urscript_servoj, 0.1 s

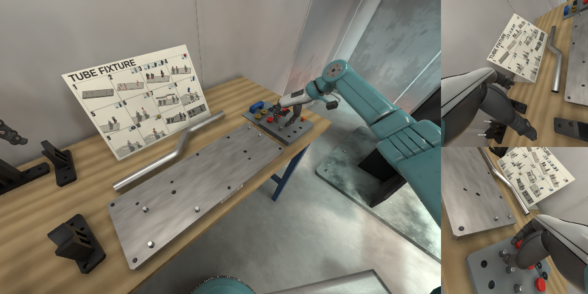R joints 72 41 -46 53 91 -77 -60, 615 -339 918, 0 1 -100, 50 86 1, 14, tips 15 27 124, 15 68 125, 7 44 74. L joints 80 94 -47 132 89 -75 30, 396 359 1098, 0 0 -100, -99 17 0, 96, tips 15 12 123, 21 -106 124, 4 -106 125. Torso joints 284. Base. Camera 155 -13 1337, 66 -11 -75, -17 -99 0
servoj([1.2503, 0.7194, -0.8028, 0.9224, 1.5827, -1.3447, -1.0399]) # right
rq_move(218) # right
set_thumb([0.015, 0.027, 0.124]) # right
set_index([0.015, 0.068, 0.125]) # right
set_middle([0.007, 0.044, 0.074]) # right
servoj([1.3978, 1.6395, -0.8213, 2.2972, 1.5543, -1.3131, 0.5320]) # left
rq_move(0) # left
set_thumb([0.015, 0.012, 0.123]) # left
set_index([0.021, -0.106, 0.124]) # left
set_middle([0.004, -0.106, 0.125]) # left
set_torso([0.284])
set_base([0.000, 0.000, 0.0000])

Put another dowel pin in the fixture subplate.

servoj([1.2319, 0.7070, -0.8091, 0.9108, 1.5638, -1.3187, -1.0446]) # right
rq_move(228) # right
set_thumb([0.015, 0.030, 0.124]) # right
set_index([0.015, 0.064, 0.125]) # right
set_middle([0.006, 0.043, 0.074]) # right
set_base([0.000, 0.000, 0.0001])
